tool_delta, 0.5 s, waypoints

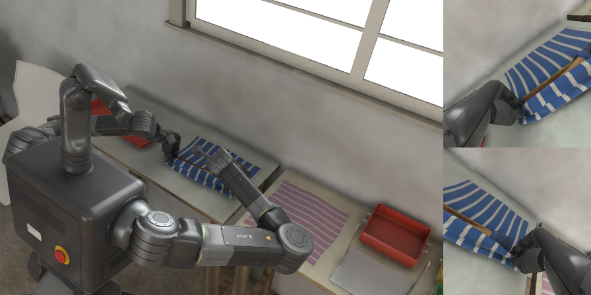R 90 946 935, -4 100 4, 58 0 81, 0, tips 16 39 125, 23 50 126, 4 48 126, -12 47 121, -28 49 109. L -113 960 1084, 5 100 -3, -59 0 -81, 0, tips 17 -40 125, 22 -52 126, 3 -44 124, -13 -47 122, -27 -49 110. Base. Camera 1757, 4 64 77, 100 -7 0

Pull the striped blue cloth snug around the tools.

R498504489506499501500t503530486i496482492m501490495r500500500l500500500 L500497489494499500500t502471486i497519491m502505497r500499500l500500500 B500500500
